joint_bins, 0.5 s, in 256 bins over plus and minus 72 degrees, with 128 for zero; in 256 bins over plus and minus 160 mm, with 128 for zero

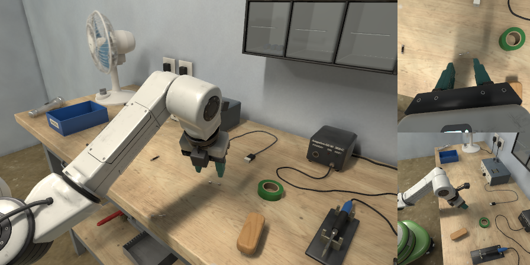R joints 128 59 -59 100 70 -97 162, 378 -596 957, 40 -18 -90, -41 -91 0, 45. Torso joints 381. Camera -137 -534 1312, 89 -6 -45, -6 -100 0

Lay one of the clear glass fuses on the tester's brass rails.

127 127 128 127 127 129 128 121 128
